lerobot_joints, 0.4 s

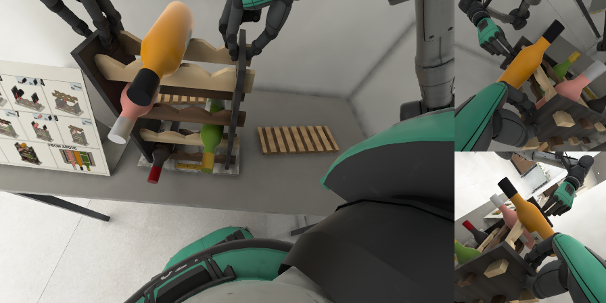R joints 39 67 7 135 98 -83 -13, 388 -205 354, 31 2 -95, 46 87 17, 8, tips 16 35 124, 24 58 126, 7 58 125, -11 43 56, -22 42 51. L joints 88 18 -43 77 99 -102 -62, 511 11 354, 19 -12 -97, 48 88 -2, 8, tips 15 -34 125, 23 -57 126, 7 -57 125, -10 -43 56, -22 -42 51. Torso joints 224. Base. Head -27 50. Camera 130 -35 500, 45 -29 -84, -45 -89 7
{"right_j1.pos": 39.4, "right_j2.pos": 67.1, "right_j3.pos": 7.2, "right_j4.pos": 135.3, "right_j5.pos": 97.6, "right_j6.pos": -83.2, "right_j7.pos": -12.7, "right_grip.pos": 8, "right_thumb_x.pos": 15.7, "right_thumb_y.pos": 35.0, "right_thumb_z.pos": 124.3, "right_index_x.pos": 24.3, "right_index_y.pos": 57.5, "right_index_z.pos": 125.7, "right_middle_x.pos": 6.5, "right_middle_y.pos": 58.3, "right_middle_z.pos": 124.9, "right_ring_x.pos": -10.6, "right_ring_y.pos": 43.3, "right_ring_z.pos": 55.7, "right_little_x.pos": -22.2, "right_little_y.pos": 41.9, "right_little_z.pos": 50.9, "left_j1.pos": 87.9, "left_j2.pos": 18.0, "left_j3.pos": -43.0, "left_j4.pos": 77.5, "left_j5.pos": 98.5, "left_j6.pos": -101.5, "left_j7.pos": -61.7, "left_grip.pos": 8, "left_thumb_x.pos": 15.2, "left_thumb_y.pos": -34.3, "left_thumb_z.pos": 124.5, "left_index_x.pos": 23.4, "left_index_y.pos": -56.5, "left_index_z.pos": 125.6, "left_middle_x.pos": 6.5, "left_middle_y.pos": -57.5, "left_middle_z.pos": 125.2, "left_ring_x.pos": -10.4, "left_ring_y.pos": -43.2, "left_ring_z.pos": 55.7, "left_little_x.pos": -22.0, "left_little_y.pos": -41.9, "left_little_z.pos": 50.7, "t1.pos": 224.3, "forward.pos": 0.0, "left.pos": 0.0, "turn_left.pos": 0.0, "pan.pos": -26.9, "tilt.pos": 50.0}

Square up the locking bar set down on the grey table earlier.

{"right_j1.pos": 39.3, "right_j2.pos": 67.0, "right_j3.pos": 7.2, "right_j4.pos": 135.3, "right_j5.pos": 97.6, "right_j6.pos": -83.2, "right_j7.pos": -12.7, "right_grip.pos": 15, "right_thumb_x.pos": 15.5, "right_thumb_y.pos": 31.5, "right_thumb_z.pos": 124.4, "right_index_x.pos": 24.3, "right_index_y.pos": 60.1, "right_index_z.pos": 125.9, "right_middle_x.pos": 6.6, "right_middle_y.pos": 61.9, "right_middle_z.pos": 125.2, "right_ring_x.pos": -10.8, "right_ring_y.pos": 43.7, "right_ring_z.pos": 55.4, "right_little_x.pos": -21.7, "right_little_y.pos": 41.9, "right_little_z.pos": 50.9, "left_j1.pos": 87.9, "left_j2.pos": 18.0, "left_j3.pos": -42.9, "left_j4.pos": 77.5, "left_j5.pos": 98.5, "left_j6.pos": -101.6, "left_j7.pos": -61.7, "left_grip.pos": 14, "left_thumb_x.pos": 14.8, "left_thumb_y.pos": -30.6, "left_thumb_z.pos": 124.9, "left_index_x.pos": 22.8, "left_index_y.pos": -59.1, "left_index_z.pos": 125.8, "left_middle_x.pos": 6.6, "left_middle_y.pos": -61.1, "left_middle_z.pos": 125.5, "left_ring_x.pos": -10.5, "left_ring_y.pos": -43.5, "left_ring_z.pos": 55.6, "left_little_x.pos": -21.6, "left_little_y.pos": -41.9, "left_little_z.pos": 50.7, "t1.pos": 224.3, "forward.pos": 0.0, "left.pos": 0.0, "turn_left.pos": 0.0, "pan.pos": -26.8, "tilt.pos": 50.0}
